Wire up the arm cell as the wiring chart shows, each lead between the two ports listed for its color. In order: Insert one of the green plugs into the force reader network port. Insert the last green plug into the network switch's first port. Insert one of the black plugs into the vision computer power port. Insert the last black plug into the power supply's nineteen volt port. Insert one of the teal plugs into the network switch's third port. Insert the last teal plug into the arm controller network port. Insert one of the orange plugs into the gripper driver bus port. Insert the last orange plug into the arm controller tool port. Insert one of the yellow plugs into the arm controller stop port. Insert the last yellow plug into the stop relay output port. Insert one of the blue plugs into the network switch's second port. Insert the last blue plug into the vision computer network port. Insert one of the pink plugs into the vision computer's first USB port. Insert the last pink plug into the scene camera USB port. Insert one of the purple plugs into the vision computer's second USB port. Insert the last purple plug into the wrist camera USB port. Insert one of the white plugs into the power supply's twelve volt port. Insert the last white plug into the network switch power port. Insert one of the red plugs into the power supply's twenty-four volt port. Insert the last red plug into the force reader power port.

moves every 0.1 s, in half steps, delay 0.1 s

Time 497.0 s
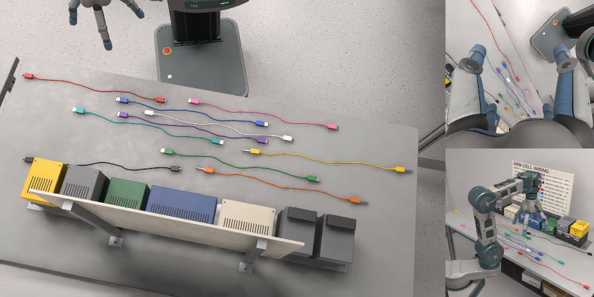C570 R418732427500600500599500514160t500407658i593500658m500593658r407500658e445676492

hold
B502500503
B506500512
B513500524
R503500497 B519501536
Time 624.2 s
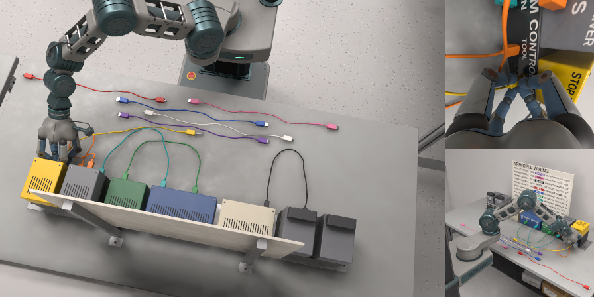C570 R373795340481571432419450470008t500480655i510500652m500507651r481500656e432705411

R500500500t500492502i518500505m500520506r492500501
R501500502t500490502i519500506m500521506r490500501
R502498506t500491502i520500507m500518505r489500502
R505498507i518500506m500515504r493500501
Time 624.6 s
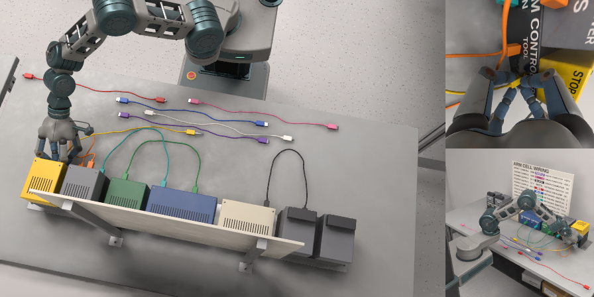C570 R373795342481571433419450470030t500472657i519500654m500521655r473500657e432704411

R507496510500498500500t500499500i517500505m500513503r498500500
R511486519500490500500t500501500i515500504m500510503r501500500
R516474530500482500500i513500504m500505502
R526468541500474500500i504500501m500498500
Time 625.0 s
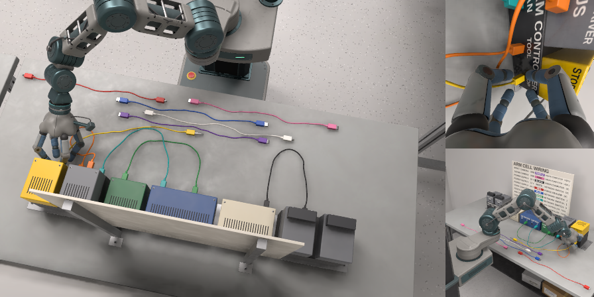C570 R375793345484571432420450466046t500470657i535500658m500534658r470500657e432702415

R535468544499466498500i495500499m500495499
R546474541499462498500i492500498
R553480541499462498500
R562486537500460500500
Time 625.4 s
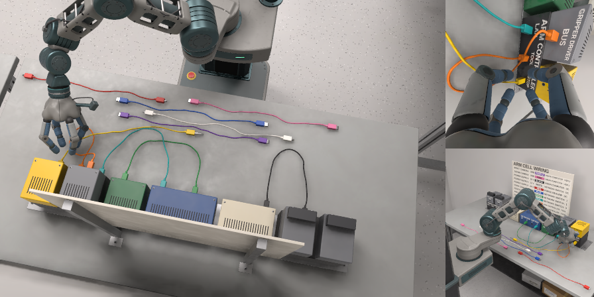C570 R384787354501571430431450448042t500470657i532500658m500531658r471500657e431699422

R567490534500460500500m500499500
R571494529499460498500
R576496525501460497500
R582498521501460497500
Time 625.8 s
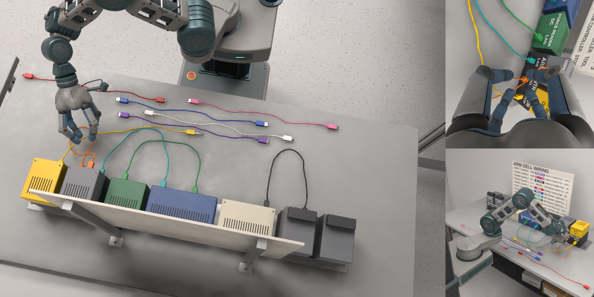C570 R399785361521571432449449431041t500470657i530500658m500530658r471500657e432697425

R586498518499460498500
R589500516499460498500
R591500515501460497500
R591500512502460499500e526496482
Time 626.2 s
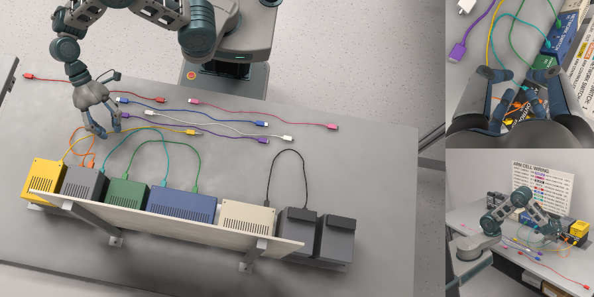C570 R418785365540570441470449419040t500470657i530500658m500530658r471500657e436694424

R588502512502460499500e530498480
R583504511501460497500
R578504511501460497500
R574506512500460500500
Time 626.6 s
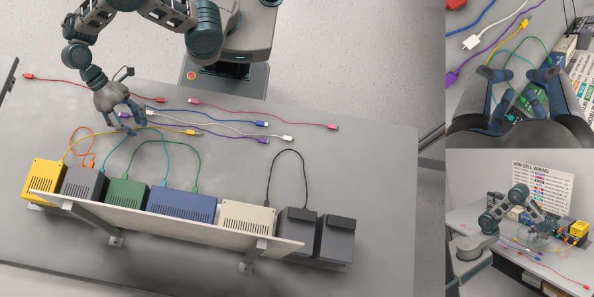C570 R436785368556570455494449414040t500470657i530500658m500530658r471500657e441694419

R573508510500460500500
R568512511502462499500
R563516510502462499500
R561522507502464499500
